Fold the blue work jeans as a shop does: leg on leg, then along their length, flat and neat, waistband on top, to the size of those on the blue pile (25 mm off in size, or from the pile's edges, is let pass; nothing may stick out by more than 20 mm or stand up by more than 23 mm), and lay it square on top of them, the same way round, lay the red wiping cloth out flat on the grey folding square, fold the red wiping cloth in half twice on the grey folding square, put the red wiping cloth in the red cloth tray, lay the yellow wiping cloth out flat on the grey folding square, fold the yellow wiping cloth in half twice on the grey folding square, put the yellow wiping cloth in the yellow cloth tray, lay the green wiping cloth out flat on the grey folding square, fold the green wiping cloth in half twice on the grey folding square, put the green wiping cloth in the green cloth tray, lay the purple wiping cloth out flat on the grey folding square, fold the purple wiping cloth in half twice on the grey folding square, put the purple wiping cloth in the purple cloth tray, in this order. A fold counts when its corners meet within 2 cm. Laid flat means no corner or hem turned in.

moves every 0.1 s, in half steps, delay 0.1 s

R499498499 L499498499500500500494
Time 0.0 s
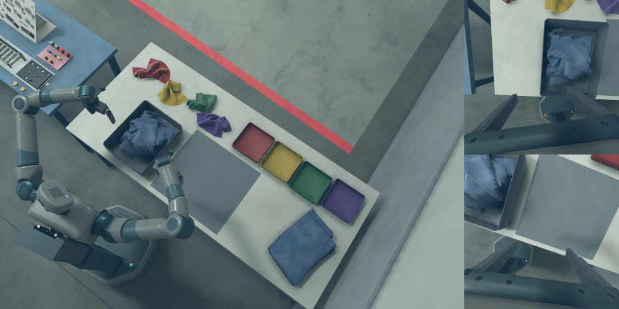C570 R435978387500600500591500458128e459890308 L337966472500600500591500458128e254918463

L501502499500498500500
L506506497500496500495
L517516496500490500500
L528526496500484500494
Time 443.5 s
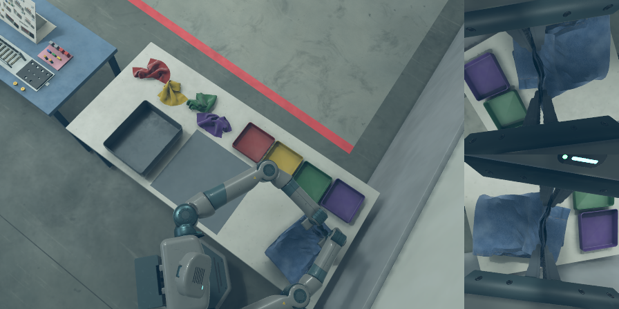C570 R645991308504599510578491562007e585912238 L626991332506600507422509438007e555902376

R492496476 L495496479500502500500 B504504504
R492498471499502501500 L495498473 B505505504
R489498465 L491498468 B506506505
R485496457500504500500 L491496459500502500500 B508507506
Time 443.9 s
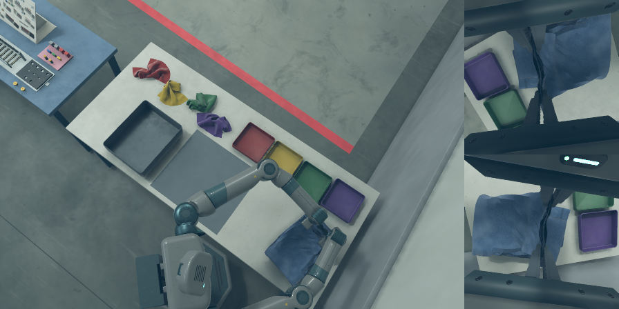C570 R645991309504599510577491563007e588912237 L626991333506600507423509437007e556902378

R484496453 L489496455500504500500 B508507507
R483496447501504501500 L491496451 B509508508
R483498441501504501500 L488498445500504500500 B510509508
R483498438500504503500 L487496443500504500500 B511510509
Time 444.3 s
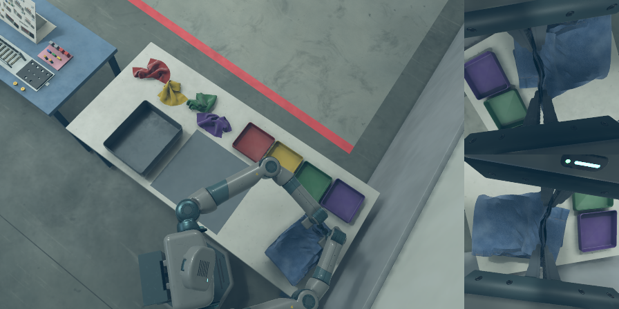C570 R645991310504599510577491563007e594912233 L626991334506600507423509437007e558902381

R482498437499504501500 L485498440500506500500 B511511509
R480498433499506501500e512496430 L484498437e518500462 B511511510
R478496432 L484498434500506500500 B512511510
R478496426500506500500 L484496431 B512512510
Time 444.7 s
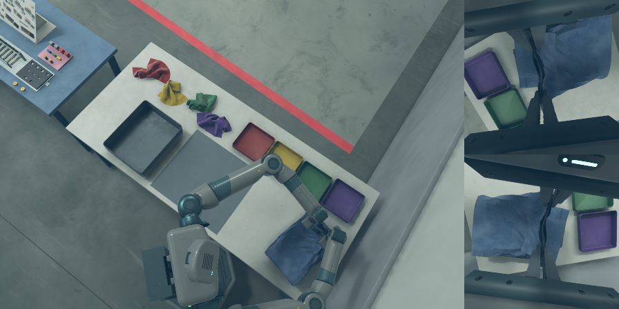C570 R645991310504599510577491563007e601912229 L626991334506600507423509437007e560902385

R480496424 L485496430500506500500 B513512510
R478498426500506503500 L485498430500506500500 B513512511
R480498427 L484498431500506500500 B513512511
R480498427500506503500 L484498431 B512512510
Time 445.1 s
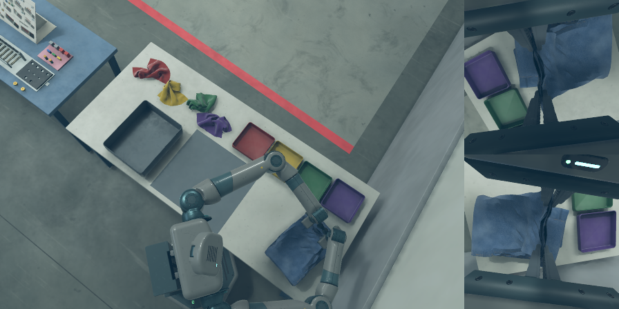C570 R645991311504599510577491563007e608911226 L626991334506600507423509437007e564902388

R478498429 L483496433500504500500e521500459 B512511510
R478496429500506500500e498496434 L484496434500506500500 B511511510
R480498433 L486496436 B511511509
R482496437500504500500 L487498440500506500500 B510510509
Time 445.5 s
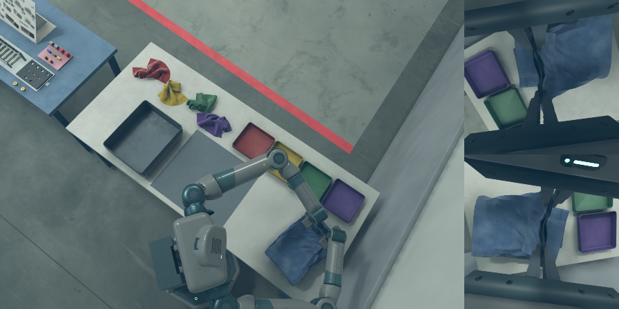C570 R645991310503599510577491563007e613911224 L626991334506600508423509437007e567902391

R482498443499504501500 L486498444 B510509509
R485498445499504501500 L486498450500504500500 B509508508
R486498450 L488496454 B509508506
R487498455500504500500 L490498458499504499500 B507507506
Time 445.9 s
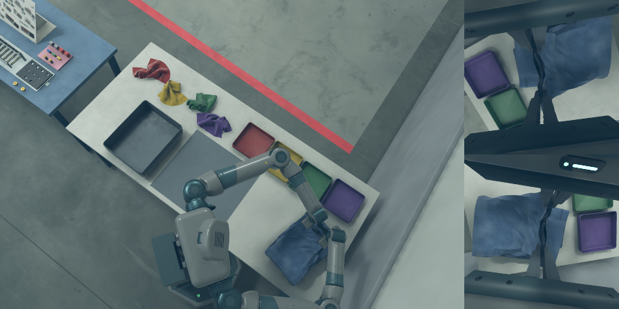C570 R645991310503599510577491563007e617911223 L626991334506600508423509437007e570902393

R487498461 L491498462 B506506505
R487496467 L490498469 B505505504
R489496474499502501500 L492496473500502500500 B504504503
R492498482 L493496480 B503503503
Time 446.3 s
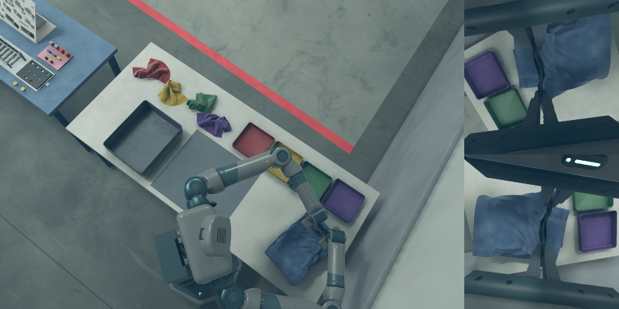C570 R645991310504599510577491563007e618911222 L626991334506600507423509437007e572902394

R494498489
R495498493
R496498496500500500500
hold
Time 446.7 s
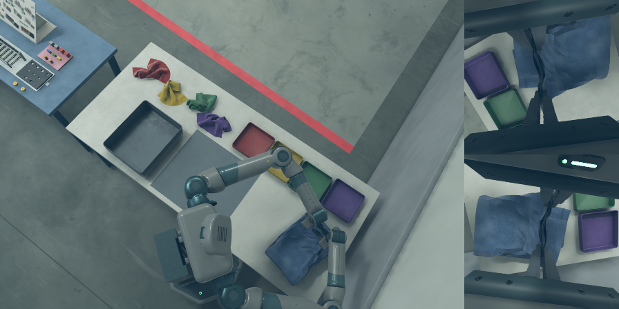C570 R645991309503599510577492563007e619910222 L626991333506600508423509437007e572902394

hold
hold
R502502504499500501500 L502502504
R505506507 L505506507499500501500
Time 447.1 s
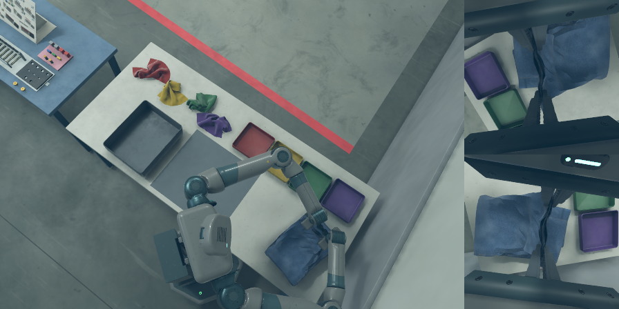C570 R645991309503599510577491563007e619911221 L626991333506600508423509437007e572902394

R510512512496500504500 L510512509496500504500
R518518516497500506500 L516518515495500506500
R522526520495500509500 L522524520495500509500
R528532523495500509500 L525530523495502509500
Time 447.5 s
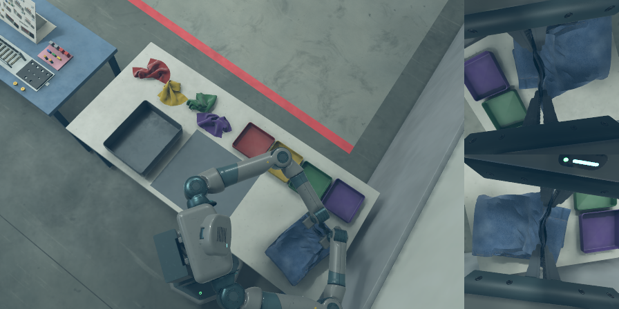C570 R647993310501600509577494563007e619912224 L628993334503600506423506437007e572904394

R529534524493500510500 L529534524493502510500
R531532525492500509500 L531534525492502509500
R530532527492502509500 L529536524492500509500
R528532526492500509500 L527534524492500509500
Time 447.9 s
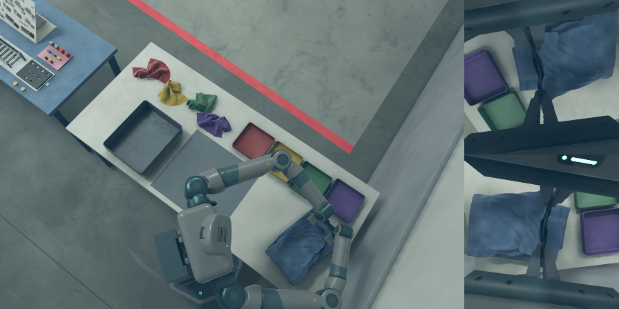C570 R652999314495600505578501563007e620915233 L633999338497600502422500438007e573909392

R527534524492500509500 L525536526492500509500
R527536524491500510500 L525536526491500510500
R528538523491500510500 L525538526491500510500
R524536522491500510500 L524536522491500510500
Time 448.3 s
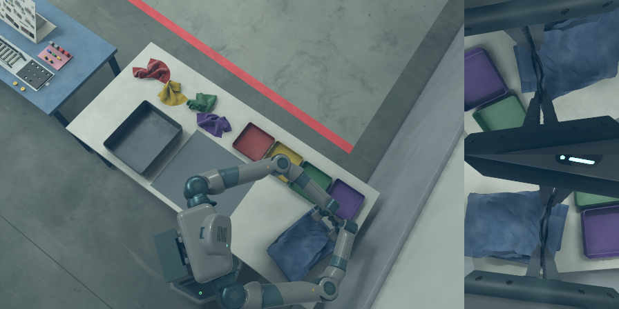C570 R657999318489599500578508563007e619918245 L637999341492600498422492438007e573914389

R519530518492500509500 L519530520492500509500
R512520514493500507500 L512522514495500506500
R506510508 L505512510
hold
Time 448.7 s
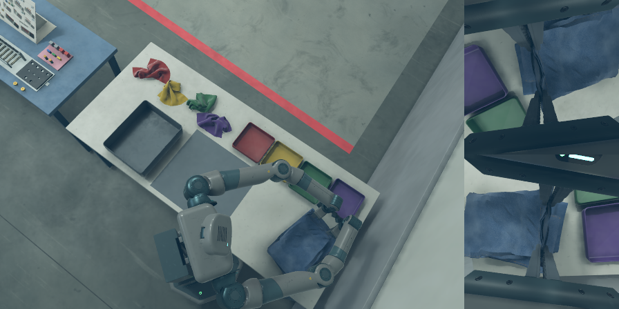C570 R660999321483599496577515562007e616922259 L641999344486599493423485438007e574920383

hold
L497498500
L497498500500500500500
hold
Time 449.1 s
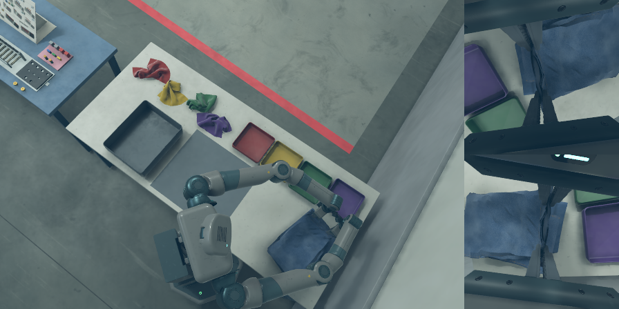C570 R661999321483598496577516562007e615922262 L641999345486599493423485438007e574920382

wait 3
R494496500 L496496502
R496496502 L497496503
hold
hold
